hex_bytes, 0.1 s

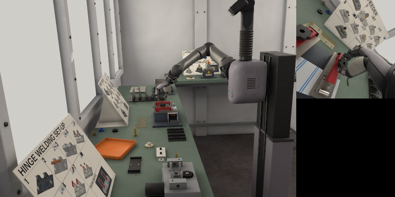R 65 436 1656, 1 100 -1, -98 1 17, 24, tips 12 20 104, 22 57 105, 5 57 104, -8 35 48. Base. Camera 1403, -1 25 97, 100 5 0

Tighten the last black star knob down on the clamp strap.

800800800804801AA0E1E800800800800800800800800800800800800800800800
